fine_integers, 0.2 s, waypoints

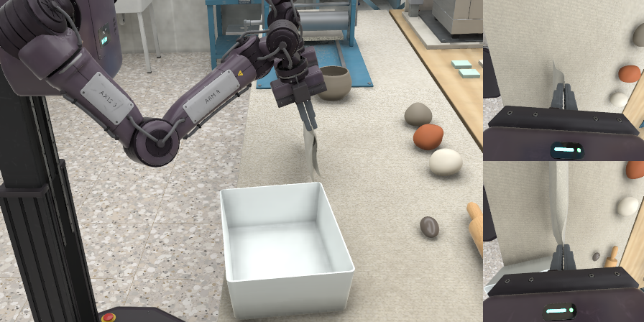R 570 -2 189, 29 4 -95, 94 14 30, 2. L 567 255 154, 26 0 -97, 97 0 26, 3. Camera 516 -1153 721, -8 88 -48, 100 7 -5
57049,-215,18872,19066,22179,3347,219,56658,25487,15430,20753,20809,2725,295

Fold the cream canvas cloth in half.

58893,-303,18961,19227,22172,3187,0,58710,25458,15599,20896,20922,2691,570
